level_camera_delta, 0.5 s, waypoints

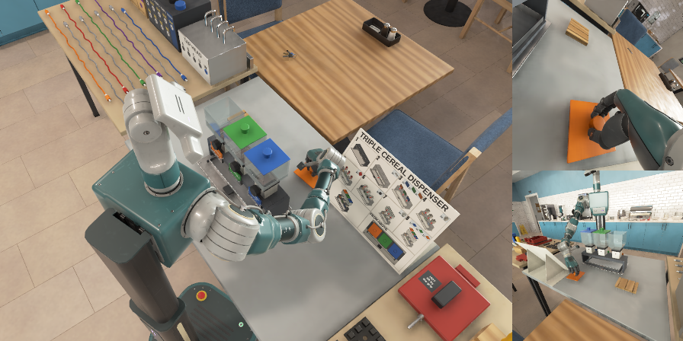R 221 1292 920, 0 100 0, -22 0 98, 18, tips 15 28 124, 23 60 125, 6 63 125, -10 41 64, -21 39 58. Base. Camera 1320, 0 82 58, 100 0 0

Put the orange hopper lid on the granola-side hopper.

R500471500500500500484t501507498i499497499m500495499r500500494l500500496 B500500500
